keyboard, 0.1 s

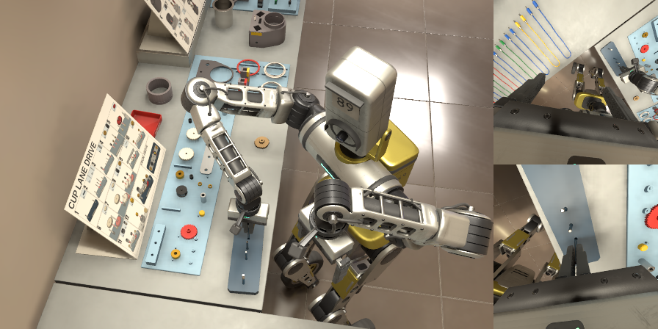R -7 1401 782, 0 100 0, -98 0 19, 5. L 142 1008 501, 0 100 0, -52 0 85, 110. Base. Camera 1482, -1 81 59, 100 1 0

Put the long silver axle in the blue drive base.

R> f1 x5
